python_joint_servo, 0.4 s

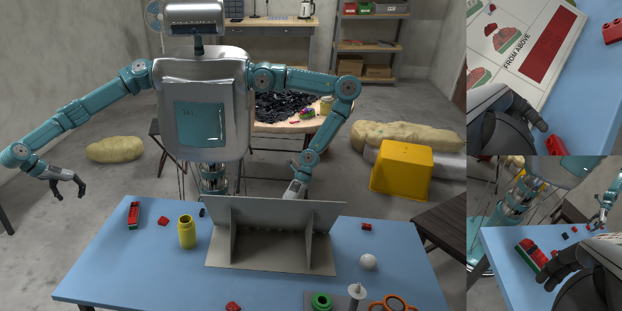R joints 63 50 -50 56 99 -105 -114, 461 -398 164, 0 0 -100, -46 89 0, 47, tips 15 16 124, 24 78 125, 7 78 125. L joints 6 88 -60 118 -15 -14 80, 287 369 26, 0 0 -100, -89 46 0, 30, tips 15 -16 124, 15 -78 125, 6 -43 74. Torso joints 339. Base. Camera 1250 351 859, -84 -17 -52, -18 98 -3
right.servo_j([1.092, 0.868, -0.881, 0.985, 1.733, -1.835, -1.985])
right.gripper.move(0.047)
right.move_thumb(0.015, 0.016, 0.124)
right.move_index(0.024, 0.078, 0.125)
right.move_middle(0.007, 0.078, 0.125)
left.servo_j([0.103, 1.535, -1.050, 2.052, -0.263, -0.242, 1.400])
left.gripper.move(0.030)
left.move_thumb(0.015, -0.016, 0.124)
left.move_index(0.015, -0.078, 0.125)
left.move_middle(0.006, -0.043, 0.074)
torso.move(0.339)
base.move(0.000, 0.000, 0.000)

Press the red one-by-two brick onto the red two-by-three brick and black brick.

left.servo_j([0.097, 1.507, -1.051, 2.023, -0.283, -0.239, 1.404])
left.move_index(0.015, -0.079, 0.125)
left.move_middle(0.006, -0.044, 0.074)
